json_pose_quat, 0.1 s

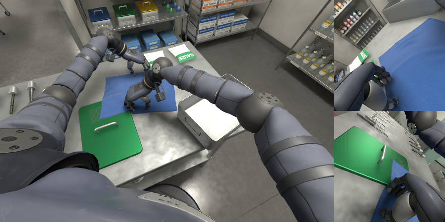R 405 272 16, -1 1 -100, -49 87 2, 40, tips 15 19 124, 21 74 125, 4 74 125, -12 75 122, -28 77 109. L 598 373 15, 1 -1 -100, -49 87 -2, 40, tips 15 -19 124, 21 -74 125, 4 -74 125, -12 -75 122, -28 -77 109. Camera 116 27 538, 51 21 -83, 38 -93 0
{"right": {"position": [0.405, 0.272, 0.016], "rotation": [0.004, 0.253, -0.967, -0.008], "gripper": 0.040, "thumb": [0.015, 0.019, 0.124], "index": [0.021, 0.074, 0.125], "middle": [0.004, 0.074, 0.125], "ring": [-0.012, 0.075, 0.122], "little": [-0.028, 0.077, 0.109]}, "left": {"position": [0.598, 0.373, 0.015], "rotation": [0.005, -0.255, 0.967, -0.007], "gripper": 0.040, "thumb": [0.015, -0.019, 0.124], "index": [0.021, -0.074, 0.125], "middle": [0.004, -0.074, 0.125], "ring": [-0.012, -0.075, 0.122], "little": [-0.028, -0.077, 0.109]}}

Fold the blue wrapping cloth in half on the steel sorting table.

{"right": {"position": [0.406, 0.273, 0.014], "little": [-0.027, 0.077, 0.110]}, "left": {"position": [0.598, 0.373, 0.013], "index": [0.021, -0.074, 0.126], "middle": [0.004, -0.075, 0.126], "ring": [-0.012, -0.074, 0.122]}}
